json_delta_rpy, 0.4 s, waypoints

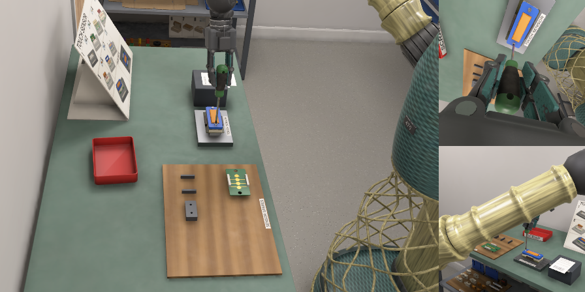R 702 -239 215, -2 30 -95, -100 -5 0, 30. Base. Camera 1045 1074 1066, -21 -75 -63, -98 19 10

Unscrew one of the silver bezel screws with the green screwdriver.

{"arm": {"position": {"x": -6.0, "y": -6.4, "z": 11.2}, "rotation": {"roll": -0.3, "pitch": -0.2, "yaw": -21.9}, "grip": 0.18}, "base": {"forward": 0.0, "left": 0.1, "turn_left": 0.0}}
